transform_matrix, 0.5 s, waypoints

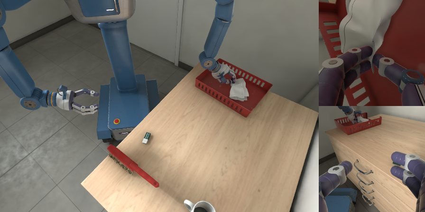R 468 -72 190, -3 96 -27, 100 3 1, 56, tips 0 -37 145, 12 36 147, -12 36 147. L 302 649 45, 7 73 -68, -6 -68 -74, 0, tips 0 8 147, 12 -7 149, -12 -7 148. Camera 996 153 799, -60 6 -80, 13 99 -2
right matrix: -0.014 0.999 -0.029 0.468 0.272 0.031 0.962 -0.072 0.962 0.005 -0.272 0.190; gripper: 0.056; thumb: 0.000 -0.037 0.145; index: 0.012 0.036 0.147; middle: -0.012 0.036 0.147
left matrix: 0.996 -0.055 0.072 0.302 -0.090 -0.676 0.732 0.649 0.008 -0.735 -0.678 0.045; gripper: 0.000; thumb: 0.000 0.008 0.147; index: 0.012 -0.007 0.149; middle: -0.012 -0.007 0.148

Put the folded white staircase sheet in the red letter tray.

right matrix: -0.015 0.999 -0.028 0.468 0.271 0.031 0.962 -0.072 0.962 0.007 -0.272 0.190; index: 0.012 0.036 0.146
left matrix: 0.996 -0.057 0.068 0.293 -0.089 -0.682 0.726 0.638 0.006 -0.730 -0.684 0.030; thumb: 0.000 -0.003 0.142; index: 0.012 0.004 0.144; middle: -0.012 0.001 0.144
